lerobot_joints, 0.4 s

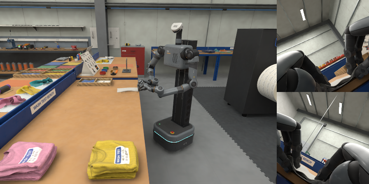R joints 6 42 -65 102 -78 -69 122, 483 -102 16, 83 1 -56, 56 -13 82, 0, tips 16 37 123, 24 50 125, 6 52 125, -13 47 121. L joints -2 12 -29 85 -51 29 65, 523 -34 14, 46 -68 -57, -42 39 -82, 0, tips 16 -40 125, 24 -54 126, 6 -54 126, -13 -48 121. Torso joints 650. Base. Camera 1475 1349 606, -52 -78 -35, -83 56 1
{"right_j1.pos": 5.7, "right_j2.pos": 42.0, "right_j3.pos": -64.8, "right_j4.pos": 102.2, "right_j5.pos": -78.5, "right_j6.pos": -69.2, "right_j7.pos": 122.1, "right_grip.pos": 0, "right_thumb_x.pos": 16.5, "right_thumb_y.pos": 36.6, "right_thumb_z.pos": 123.3, "right_index_x.pos": 23.7, "right_index_y.pos": 49.9, "right_index_z.pos": 124.7, "right_middle_x.pos": 5.6, "right_middle_y.pos": 51.8, "right_middle_z.pos": 125.3, "right_ring_x.pos": -12.6, "right_ring_y.pos": 47.1, "right_ring_z.pos": 120.6, "left_j1.pos": -2.0, "left_j2.pos": 12.3, "left_j3.pos": -28.8, "left_j4.pos": 85.1, "left_j5.pos": -51.1, "left_j6.pos": 28.6, "left_j7.pos": 65.1, "left_grip.pos": 0, "left_thumb_x.pos": 16.1, "left_thumb_y.pos": -40.0, "left_thumb_z.pos": 124.7, "left_index_x.pos": 24.1, "left_index_y.pos": -54.4, "left_index_z.pos": 126.0, "left_middle_x.pos": 5.6, "left_middle_y.pos": -53.9, "left_middle_z.pos": 126.1, "left_ring_x.pos": -12.6, "left_ring_y.pos": -47.8, "left_ring_z.pos": 121.2, "t1.pos": 649.6, "forward.pos": 0.0, "left.pos": 0.0, "turn_left.pos": 0.0}

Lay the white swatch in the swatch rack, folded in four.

{"right_j1.pos": 5.4, "right_j2.pos": 43.1, "right_j3.pos": -63.6, "right_j4.pos": 105.6, "right_j5.pos": -75.6, "right_j6.pos": -67.9, "right_j7.pos": 119.6, "right_grip.pos": 0, "right_thumb_x.pos": 21.5, "right_thumb_y.pos": 69.8, "right_thumb_z.pos": 107.2, "right_index_x.pos": 21.8, "right_index_y.pos": 30.8, "right_index_z.pos": 115.5, "right_middle_x.pos": 5.6, "right_middle_y.pos": 38.8, "right_middle_z.pos": 119.3, "right_ring_x.pos": -13.0, "right_ring_y.pos": 47.0, "right_ring_z.pos": 120.6, "left_j1.pos": -1.1, "left_j2.pos": 15.1, "left_j3.pos": -30.4, "left_j4.pos": 88.3, "left_j5.pos": -52.4, "left_j6.pos": 24.5, "left_j7.pos": 70.0, "left_grip.pos": 0, "left_thumb_x.pos": 22.4, "left_thumb_y.pos": -78.6, "left_thumb_z.pos": 105.2, "left_index_x.pos": 21.9, "left_index_y.pos": -30.1, "left_index_z.pos": 114.4, "left_middle_x.pos": 5.6, "left_middle_y.pos": -40.2, "left_middle_z.pos": 119.0, "left_ring_x.pos": -13.1, "left_ring_y.pos": -48.0, "left_ring_z.pos": 121.2, "t1.pos": 649.6, "forward.pos": 0.0, "left.pos": 0.0, "turn_left.pos": 0.0}
